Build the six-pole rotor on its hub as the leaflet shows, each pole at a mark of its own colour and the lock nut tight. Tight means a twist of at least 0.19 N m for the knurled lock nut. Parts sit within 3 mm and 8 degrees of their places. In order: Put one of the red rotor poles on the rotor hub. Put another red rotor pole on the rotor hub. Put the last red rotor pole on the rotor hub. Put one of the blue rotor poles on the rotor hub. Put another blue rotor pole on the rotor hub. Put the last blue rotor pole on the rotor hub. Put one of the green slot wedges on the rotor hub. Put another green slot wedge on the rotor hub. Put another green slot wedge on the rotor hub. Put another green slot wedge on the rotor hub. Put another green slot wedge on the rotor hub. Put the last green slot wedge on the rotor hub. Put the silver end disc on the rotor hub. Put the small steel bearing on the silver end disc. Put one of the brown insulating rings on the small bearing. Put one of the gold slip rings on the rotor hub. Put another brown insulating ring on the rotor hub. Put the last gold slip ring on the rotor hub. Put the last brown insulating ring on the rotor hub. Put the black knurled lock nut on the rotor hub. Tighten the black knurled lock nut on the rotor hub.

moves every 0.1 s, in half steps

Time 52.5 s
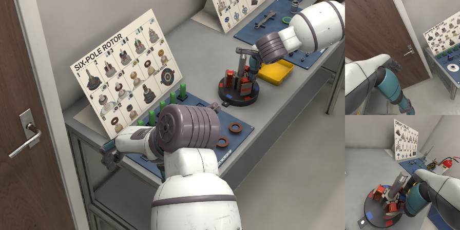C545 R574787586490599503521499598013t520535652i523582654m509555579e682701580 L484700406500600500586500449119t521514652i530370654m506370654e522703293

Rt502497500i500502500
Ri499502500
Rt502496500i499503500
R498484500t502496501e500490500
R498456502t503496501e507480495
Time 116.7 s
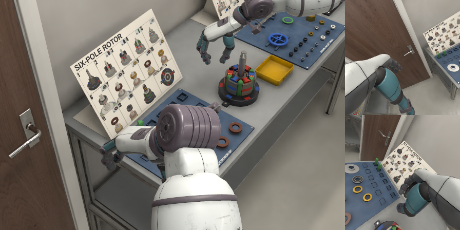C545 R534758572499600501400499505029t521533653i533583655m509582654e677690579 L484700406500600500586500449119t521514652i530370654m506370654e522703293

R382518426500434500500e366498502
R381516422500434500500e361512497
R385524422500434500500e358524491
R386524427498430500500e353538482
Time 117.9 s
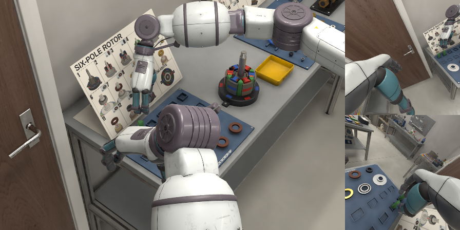C545 R476776533500600499475499403029t521533653i533583655m509582654e591711554 L484700406500600500586500449119t521514652i530370654m506370654e522703293

R461564477502470500500e423538429
R487542494502482500500
hold
R504500503
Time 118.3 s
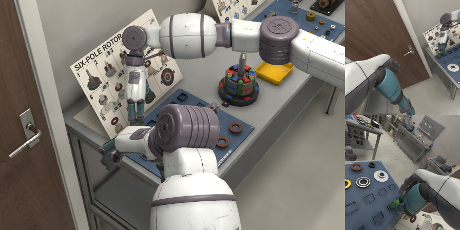C545 R473783531500600499485499401029t521533653i533583655m509582654e580716544 L484700406500600500586500449119t521514652i530370654m506370654e522702293

hold
hold
R496524501502504500500
R498546502502508500500t500502500i500497500m500499501
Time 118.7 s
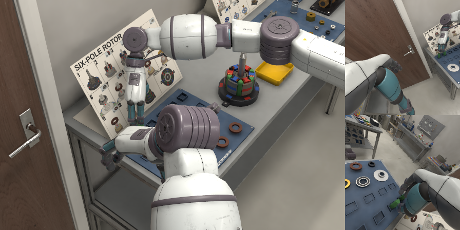C545 R472786531500600500484500401029t521533653i533582655m509582654e581717544 L484700406500600500586500449119t521514652i530370654m506370654e522702293

R500552502t500505500i500493500m500496501
R502534502t500505500m500495500
R500518500t500505500i500493500m500494500
R500512498t500505500i500493500m500494500
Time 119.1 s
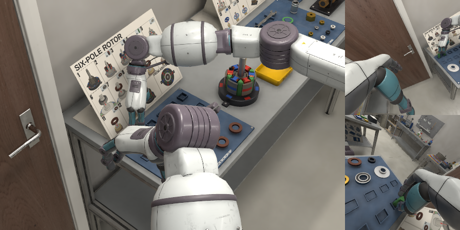C545 R473792531500600500482500402016t521539653i533574655m509576655e581721544 L484700406500600500586500449119t521514652i530370654m506370654e522702293

Rt500505500i500494499m500495500
Rt500501500i500497499
Rt501504499i500496499m500499499
Rt501508497i499495498m500497498
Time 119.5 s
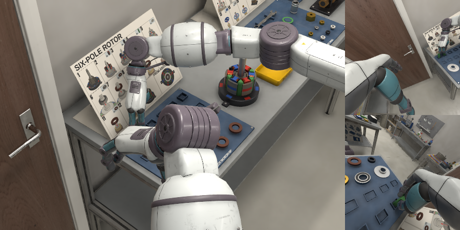C545 R472793531500600500482500402010t521542653i534571655m509572654e581722544 L484700406500600500586500449119t521514652i530370654m506370654e522702293

Rt501509497
Rt501509497i499494498m500496498
hold
R500494500
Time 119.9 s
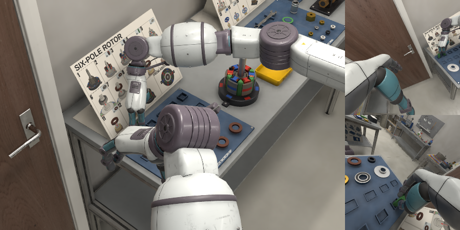C545 R472793531500600500482500402007t521543652i534570655m509572653e581722544 L484700406500600500586500449119t521514652i530370654m506370654e522702293

R500486502
R500464502e503474505
R502436502e505460509
R504404503500508500500e517446523
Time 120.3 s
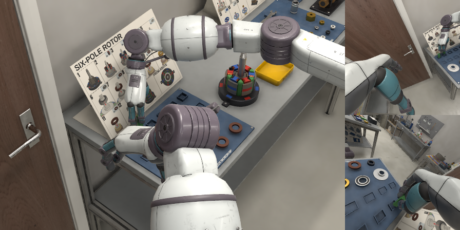C545 R472784531500600501482500402007t521543652i534570655m509572653e582717545 L484700406500600500586500449119t521514652i530370654m506370654e522702293

R505386505500522500500e533438536
R522388516500538500500e567434560
R546398538500554500500e608432583
R563430549498566500500t502509498i498493498m499496499e631442590
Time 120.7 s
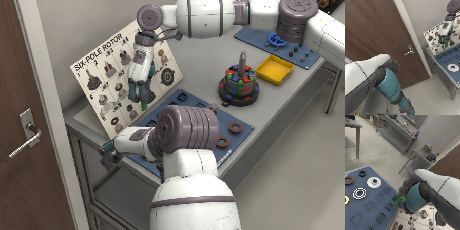C545 R478763536500600502454502411007t521543652i534570655m509572653e594704556 L484701406500600500586500449119t521514652i530370654m506370654e522702293

R559458546498572502500t502511498i498492498m499495499e629448578
R551480537498574502500t502512496i498492497e618450560
R545486534498576502500t502512496e604444545
R547490534498578502500t502513496i498491497m500494498e600438535
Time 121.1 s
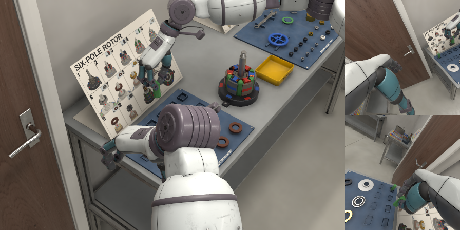C545 R488758544501600501416501445006t521544652i534569655m508571654e617693569 L484701406500600500586500449119t521514652i530370654m506370654e522702293

R555492537500576502500e595432524
R564488545500574502500e591424515
R572498552500574500500e584424506
R572492558500574502500e583432503
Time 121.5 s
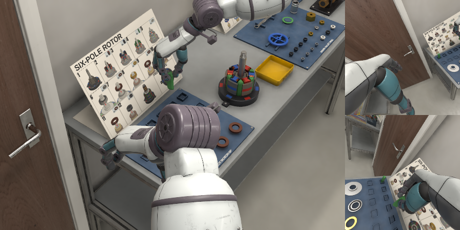C545 R500756553500600500400500494006t521544653i534569655m509570654e635679572 L484700406500600500586500449119t521514652i530370654m506370654e522702293

R576500557500572500500e577474511
R575498559500572500500e576510519
R577498563502574498500e568524519
R580498566502578498500e558532518
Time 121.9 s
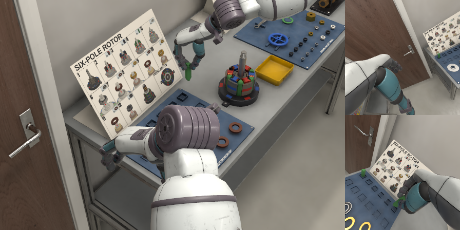C545 R516756565499600500410500543006t521544653i534569655m509570654e650678575 L484700406500600500586500449119t521514652i530370654m506370654e522703293

R581496564502580498500
R583500564500580498500
R582496566501580496500e528494501
R584498566501580496500e520494499
